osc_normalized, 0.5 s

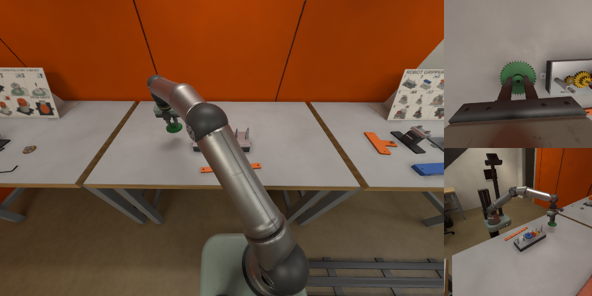R 611 390 123, 14 1 -99, 1 -100 0, 24. Camera 11 149 615, 66 -1 -75, -2 -100 0

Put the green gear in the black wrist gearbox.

[-0.071, -0.658, 0.228, 0.013, 0.004, -0.436, 0.99]
